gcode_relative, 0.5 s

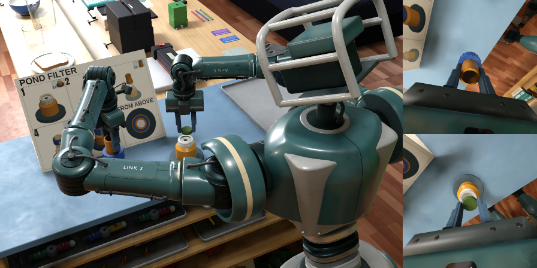R 505 121 124, -1 -1 -100, -43 -90 1, 32. L 465 363 176, -1 0 -100, -96 -27 1, 37. Base. Camera -628 575 1002, 73 -33 -60, -42 -91 -3

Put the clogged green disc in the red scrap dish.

T1 G91 G1 X-3.8 Y-107.4 Z6.4 A0.0 B0.0 C0.0 S1.1
T2 G91 G1 X0.0 Y0.0 Z0.0 A0.0 B0.0 C0.0 S0.1
